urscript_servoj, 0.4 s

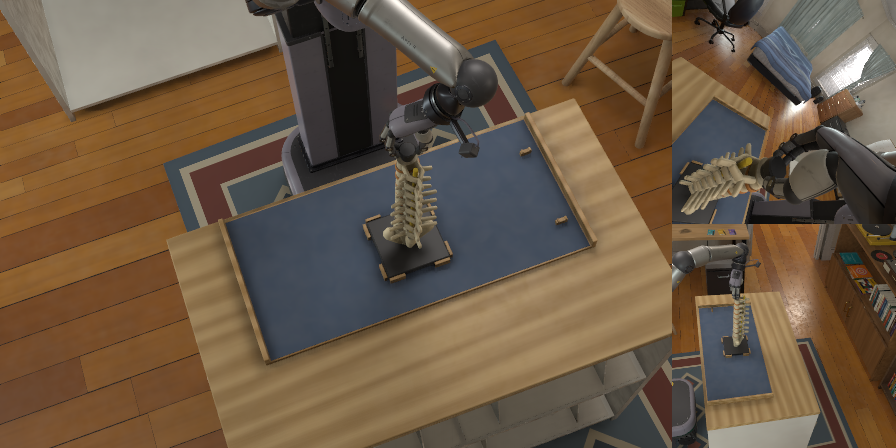R joints 144 -10 28 69 -31 -106 144, 476 -49 1168, 0 0 -100, -40 -92 0, 23, tips 12 22 105, 20 57 106, 5 57 106, -9 36 47. Torso joints 806. Base. Camera 1182 -318 2475, -43 8 -90, 33 94 -7
servoj([2.5188, -0.1658, 0.4931, 1.2000, -0.5375, -1.8457, 2.5111])
rq_move(183)
set_thumb([0.012, 0.022, 0.105])
set_index([0.020, 0.057, 0.106])
set_middle([0.005, 0.057, 0.106])
set_ring([-0.009, 0.036, 0.047])
set_torso([0.806])
set_base([0.000, 0.000, 0.0000])

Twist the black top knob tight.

servoj([2.5910, -0.1346, 0.5422, 1.3262, -0.6445, -1.7282, 2.3417])
rq_move(172)
set_thumb([0.012, 0.019, 0.105])
set_index([0.020, 0.059, 0.106])
set_middle([0.005, 0.060, 0.106])
set_ring([-0.009, 0.035, 0.047])
